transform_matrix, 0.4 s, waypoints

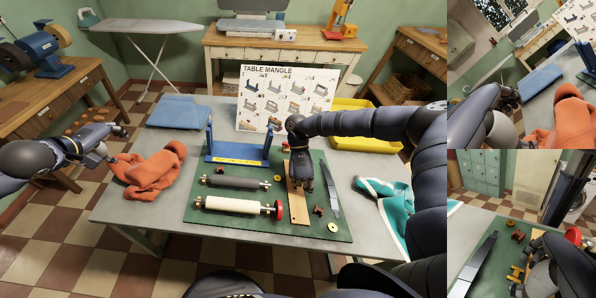R 392 -377 48, -17 -38 -91, -91 41 0, 25, tips 15 19 124, 15 75 125, 6 43 74, -9 40 66, -21 39 60. L 536 234 208, 32 -11 -94, -89 31 -34, 66, tips 15 -6 125, 21 -87 125, 4 -87 125, -12 -88 122, -27 -88 109. Base. Camera 127 -15 613, 64 -12 -76, -18 -98 0
right matrix: -0.371 -0.913 -0.167 0.392 -0.831 0.407 -0.379 -0.377 0.414 -0.001 -0.910 0.048; gripper: 0.025; thumb: 0.015 0.019 0.124; index: 0.015 0.075 0.125; middle: 0.006 0.043 0.074; ring: -0.009 0.040 0.066; little: -0.021 0.039 0.060
left matrix: -0.329 -0.887 0.324 0.536 -0.944 0.310 -0.111 0.234 -0.002 -0.343 -0.939 0.208; gripper: 0.066; thumb: 0.015 -0.006 0.125; index: 0.021 -0.087 0.125; middle: 0.004 -0.087 0.125; ring: -0.012 -0.088 0.122; little: -0.027 -0.088 0.109
base: 0.000 0.000 0.000

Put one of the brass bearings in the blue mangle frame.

right matrix: -0.371 -0.914 -0.166 0.392 -0.833 0.407 -0.375 -0.376 0.411 -0.001 -0.912 0.046; gripper: 0.026; middle: 0.006 0.044 0.074
left matrix: -0.329 -0.887 0.324 0.536 -0.944 0.309 -0.112 0.235 -0.001 -0.343 -0.939 0.208; ring: -0.012 -0.089 0.122; little: -0.027 -0.090 0.109
